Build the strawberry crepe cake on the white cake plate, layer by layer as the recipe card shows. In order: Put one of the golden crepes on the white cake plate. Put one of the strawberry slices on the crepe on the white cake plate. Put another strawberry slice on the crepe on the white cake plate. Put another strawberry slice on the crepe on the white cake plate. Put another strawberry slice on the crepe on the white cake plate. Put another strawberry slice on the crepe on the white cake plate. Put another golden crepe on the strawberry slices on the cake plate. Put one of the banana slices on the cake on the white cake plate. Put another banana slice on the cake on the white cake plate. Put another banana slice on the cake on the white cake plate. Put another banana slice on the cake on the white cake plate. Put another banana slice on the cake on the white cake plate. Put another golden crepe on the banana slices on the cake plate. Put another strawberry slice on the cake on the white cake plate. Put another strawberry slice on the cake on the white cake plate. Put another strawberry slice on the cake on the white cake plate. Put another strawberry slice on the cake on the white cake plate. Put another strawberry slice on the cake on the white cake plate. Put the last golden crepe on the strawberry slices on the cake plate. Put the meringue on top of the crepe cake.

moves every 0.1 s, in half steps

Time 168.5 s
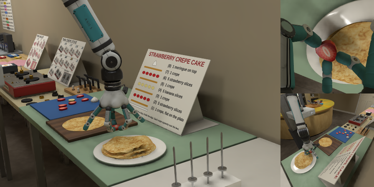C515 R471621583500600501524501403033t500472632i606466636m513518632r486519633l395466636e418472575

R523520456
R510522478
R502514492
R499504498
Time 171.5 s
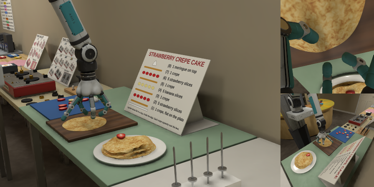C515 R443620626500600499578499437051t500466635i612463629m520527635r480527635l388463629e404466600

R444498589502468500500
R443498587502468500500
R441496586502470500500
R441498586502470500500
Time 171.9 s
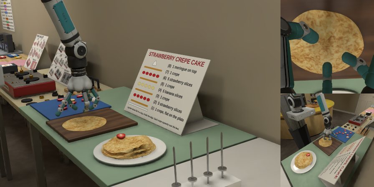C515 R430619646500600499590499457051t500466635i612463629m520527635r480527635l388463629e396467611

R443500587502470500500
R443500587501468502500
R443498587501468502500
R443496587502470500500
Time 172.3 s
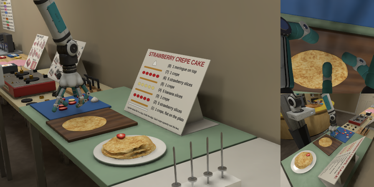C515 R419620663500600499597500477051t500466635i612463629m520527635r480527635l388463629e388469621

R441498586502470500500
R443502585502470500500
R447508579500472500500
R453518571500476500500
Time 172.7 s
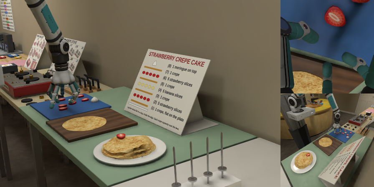C515 R407620682500600499600500499051t500466635i612463629m520527635r480527635l388463629e380474630

R460528560502480500500
R474534537502488500500
R488530515
R497516503
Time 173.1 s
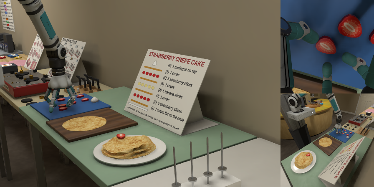C515 R401628691500600499600500508051t500466635i612463629m520527635r480527635l388463629e378481637

R500504498
hold
hold
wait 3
R501496496
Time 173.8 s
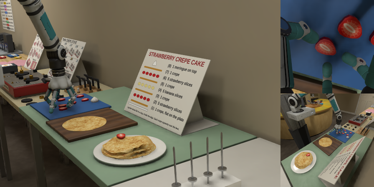C515 R401628691500600500600500508051t500466635i612463629m520527635r480527635l388463629e378482637

hold
hold
hold
R497516497t500504498m499498498r502497498
R495530497t500505498m498496498r503496498
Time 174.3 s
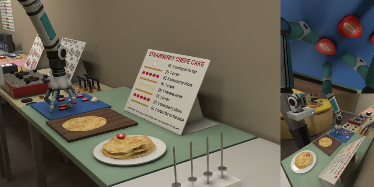C515 R401629691500600500600500508050t500467634i612463629m519527635r480527635l388463629e378483638

R497522495m498496498
Rm498497499r502497499
R499502496m497496500r503496500
Rt500501500m497496500r503496500
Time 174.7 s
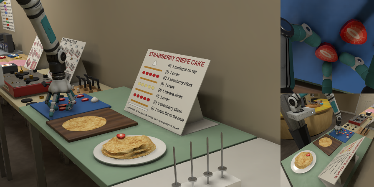C515 R401632691500600500600500508040t500471632i612463629m517523633r484523633l388463629e378485639

Rm497496500r503496500
Rt500503500m497496500r503496500
Rt500505500m497496500r503496500
Rt500502500m499499500r501498500
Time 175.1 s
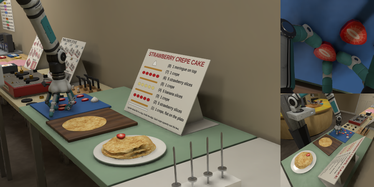C515 R401632691500600500600500508033t500473632i612463629m514519632r487519633l388463629e378485639

Rt500501499i499501501m499499499r501499499l501501501
Ri495502504l505502504
R499496496i494502505l506502505
R499488496i495501504l506502505
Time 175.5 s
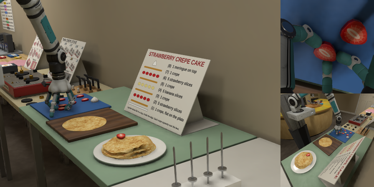C515 R400632691500600500600500508032t500473632i608465633m514518632r487518632l392465633e378484639

R501480496i496501503l504501504
R501474496i496501503l505502504
R502466490i496501503
R506460485l501500500
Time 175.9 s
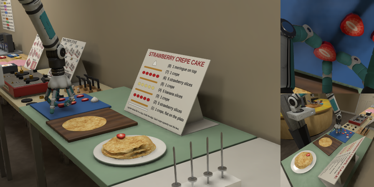C515 R401626690500600500600500508032t500473632i604466636m514518632r487518632l398467638e378481637

R508464484i498501502l501500500
R506478485
R502490490500500502500
hold
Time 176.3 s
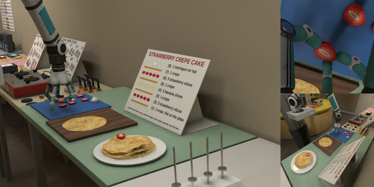C515 R402622688500600500600500508032t500473632i602467638m514518632r487518632l398467638e378476634

hold
hold
R505488487
R513480474
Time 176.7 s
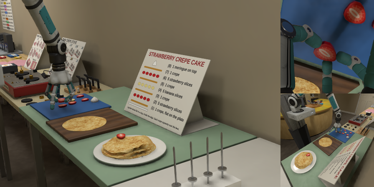C515 R402622687500600499600500508032t500473632i602467638m514518632r487518632l398467638e378476633

R528480447l499500500
R541486420500502500500i501500499l498500499
R551492404500504500500m499500500
R554496400t500501500i502499498l499499499
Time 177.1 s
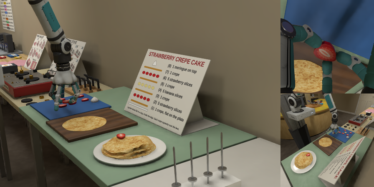C515 R412619669499600500600501507032t500473632i603467637m514519633r487518632l397467637e383469625

R552496400500502500500l499499499
R550496401i502499499l499499499
R552498402499502498500l499500499
R552500400498504500500
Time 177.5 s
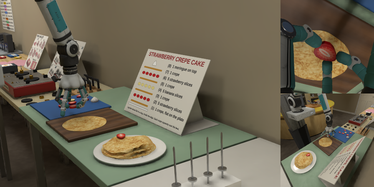C515 R424618648500600500600500505032t500473633i605466636m514519633r487518632l396466636e391465615

R552498400r501500500
R550498399i501500499m500499499
R550500401500502498500
R552498402
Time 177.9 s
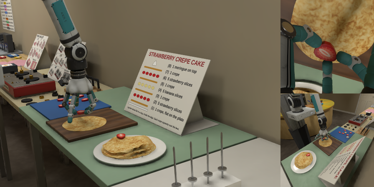C515 R433619630500600501600500504033t500473633i606466635m514518632r487519633l396466636e399463604

R552498402498502500500
R554500402498504500500
R554500402
R554498402498502500500
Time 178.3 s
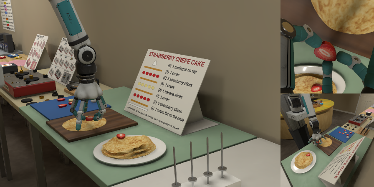C515 R446619606499600500600501502033t500473633i606466635m514518632r487519633l396466636e406463591

R552498402498502500500
R549500403498502500500
R551500404499504498500
R550502401
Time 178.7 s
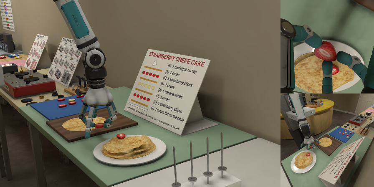C515 R458619585500600500600500500033t500473633i606466635m514518632r487519633l395466636e411465578

R548502403
R546504410500502500500
R540514424
R530522438498502500500
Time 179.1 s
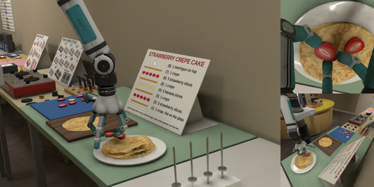C515 R467621568499600501600501499033t500473633i606466635m514518632r487519633l395466636e416469567

R519528459t500501499i499500500m499500500r500499499l499500500
R509526480
R504516493
hold
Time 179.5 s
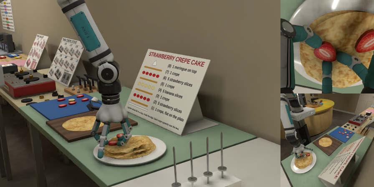C515 R470626562499600500600501498033t500473632i605466635m514519633r486519632l394466635e420475564

hold
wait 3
R496498501
R495498503
hold
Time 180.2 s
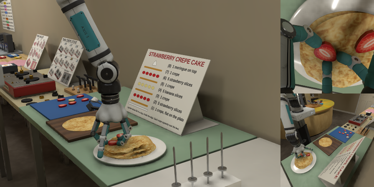C515 R470626562500600500600500498033t500473632i605466635m514519633r486519632l394466636e420474564

hold
hold
Rr501500500
Rt500499500r500499500
R498496500m500501500r500501500
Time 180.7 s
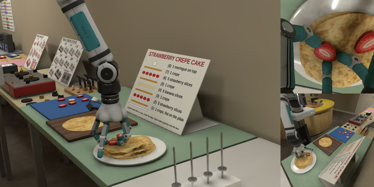C515 R469626563500600500600500498033t500473632i605466635m514519633r486519633l394466636e420474564

R498492500t500499500m501501500r499501500
R495482503500498500500t500499500m501502500
R490474514500496500500t500498500m501502500r499502500
R475472543500492500500t500495501i504499497m504505500r496506500l497499497
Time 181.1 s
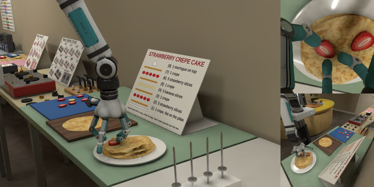C515 R468622565500600500600500500037t500471632i605466635m515521633r485520633l394466636e418472565

R461474571500488500500t500494503i505498496m505507502r495508502l495498495
R453482587500486500500t500496502l494498495
R452490593500484500500i504499497l495498496
R450496592502484500500
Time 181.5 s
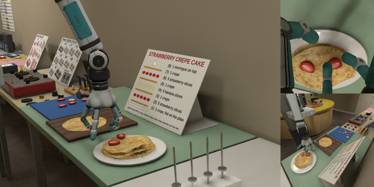C515 R459619584500600499599500511051t500466635i611464630m520527634r481527634l388464630e413466575

R448498592502486500500i502499498
R450498592502486500500
R452498593500486500500
R452500593500486500500
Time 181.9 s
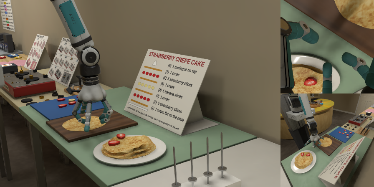C515 R448619605500600499598500522051t500466634i612463629m520527634r480528635l387463629e408464588

R452500593502486500500i501500500
R452500591502488500500
R451498589502488500500
R450498590502486500500
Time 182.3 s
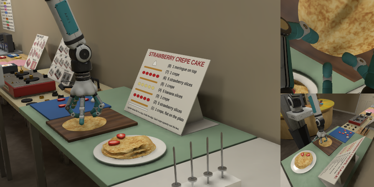C515 R438619625500600499595500531051t500466634i613463629m520527634r480528635l387463630e402464600

R450500592502486500500
R452500591502486500500
R453500589502486500500
R452500591501486502500
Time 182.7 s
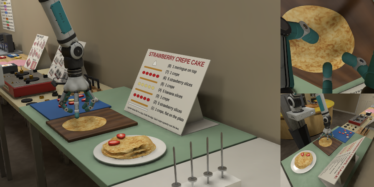C515 R427620645500600499591500541051t500466634i613463629m520527634r480528635l387463630e395466611

R453498593501486502500
R453498593502486500500
R452498591502486500500
R452498591502486500500
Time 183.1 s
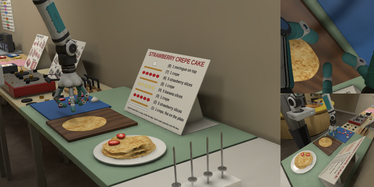C515 R417620666500600499586500550051t500466634i613463629m520527634r480528635l387463630e388469622

R452498591502486500500
R452498591502486500500
R452498591500486500500
R453500589500486500500
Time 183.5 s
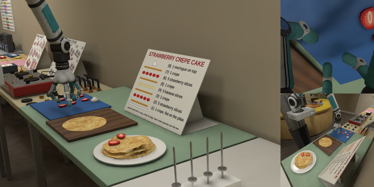C515 R406620687500600499580500559051t500466634i613463629m520527634r480528635l387463630e380474631

R454506585502488500500
R460520575502490500500
R468530562502490500500
R478534538
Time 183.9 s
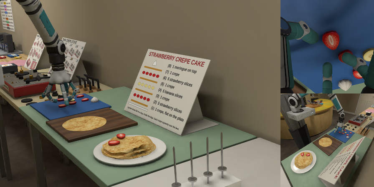C515 R398625702500600499576500565051t500466634i613463629m520527634r480528635l387463630e375484639

R490530514
R496516501
hold
hold
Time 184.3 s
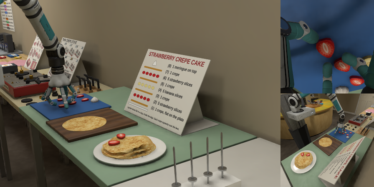C515 R397628704500600500576500565051t500466634i613463629m520527634r480528635l387463630e375487642

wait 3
R501498496
R503498495
hold
hold
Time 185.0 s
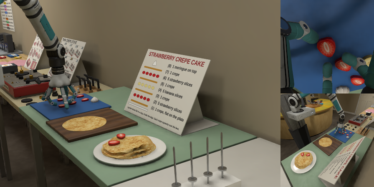C515 R398628703500600500576500565051t500466634i613463629m520527634r480528635l387463630e375487641

hold
R499514498t500504498m498497498r502497498
R501528496t500505498m497496498r503496498
R501522496
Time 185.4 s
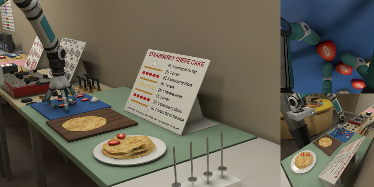C515 R398632703500600500576500565046t500469633i613463629m518525633r482526633l387463630e376490642

Rm498497499r502497499
Rt500501500m497496500r503496500
hold
Rm497496500r502496500
